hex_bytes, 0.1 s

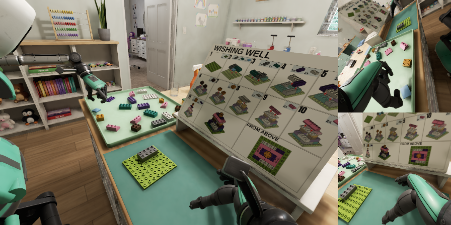R 109 329 233, -49 72 50, 72 0 70, 96, tips 15 -12 123, 21 106 124, 4 106 125, -13 107 122, -28 104 102. L -347 338 698, 0 100 0, -92 0 38, 26, tips 16 -18 107, 16 -75 107, 6 -44 74, -10 -41 66, -21 -39 60. Camera 393, 2 48 88, 100 -4 0

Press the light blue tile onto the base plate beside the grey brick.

8008008008008008000008008008008008008008008008008008008008008008008027D7858800800800B90800800800800800800800800800800800800800800800
